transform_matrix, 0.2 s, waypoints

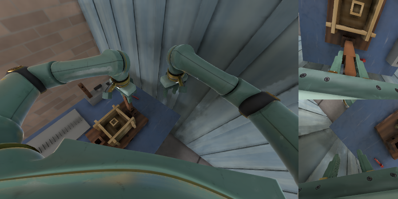R 443 -40 197, 0 0 -100, -57 82 0, 45. L 371 166 201, 0 0 -100, 50 87 0, 27. Base. Camera 118 12 615, 54 9 -84, 17 -99 0
right matrix: -0.825 -0.566 0.000 0.443 -0.566 0.825 0.002 -0.040 -0.001 0.001 -1.000 0.197; gripper: 0.045
left matrix: -0.865 0.502 0.000 0.371 0.502 0.865 0.005 0.166 0.003 0.004 -1.000 0.201; gripper: 0.027
base: 0.000 0.000 0.000

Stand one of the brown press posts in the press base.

right matrix: -0.826 -0.564 -0.001 0.443 -0.564 0.826 0.003 -0.040 0.000 0.003 -1.000 0.197
left matrix: -0.869 0.494 -0.001 0.372 0.494 0.869 0.005 0.165 0.003 0.004 -1.000 0.195; gripper: 0.016
base: 0.000 0.000 -0.001
